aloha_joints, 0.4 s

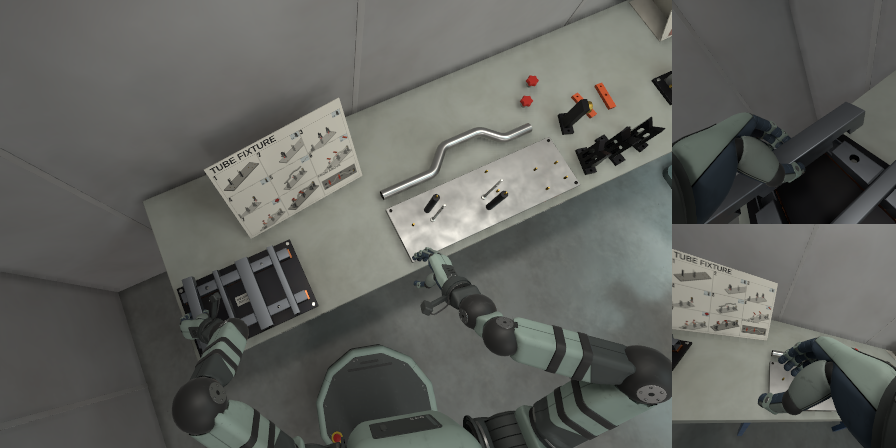R joints 152 40 58 130 53 1 22, 457 -100 301, 11 43 -89, 98 -21 1, 47, tips 12 10 105, 18 69 105, 3 69 106, -11 69 102. L joints 138 31 -4 114 48 19 77, 456 495 103, 44 8 -89, 15 -99 -1, 25, tips 12 -19 104, 17 -57 105, 3 -57 105, -11 -56 102. Torso joints 752. Base. Camera 348 106 1258, 26 -3 -97, -16 -99 -1
[2.415, 0.535, -0.065, 1.990, 0.833, 0.326, 1.343, 0.31, 0.012, -0.019, 0.104, 0.017, -0.057, 0.105, 0.003, -0.057, 0.105, -0.011, -0.056, 0.102, 2.661, 0.694, 1.009, 2.271, 0.927, 0.009, 0.384, 0.58, 0.012, 0.010, 0.105, 0.018, 0.069, 0.105, 0.003, 0.069, 0.106, -0.011, 0.069, 0.102, 0.752, 0.000, 0.000, 0.000]

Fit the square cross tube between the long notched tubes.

[2.374, 0.544, -0.066, 1.963, 0.836, 0.327, 1.372, 0.12, 0.012, -0.039, 0.099, 0.017, -0.048, 0.102, 0.003, -0.052, 0.103, -0.010, -0.052, 0.101, 2.663, 0.695, 1.010, 2.273, 0.928, 0.009, 0.385, 0.58, 0.012, 0.010, 0.105, 0.018, 0.069, 0.105, 0.003, 0.069, 0.106, -0.011, 0.069, 0.102, 0.752, 0.000, 0.000, 0.000]
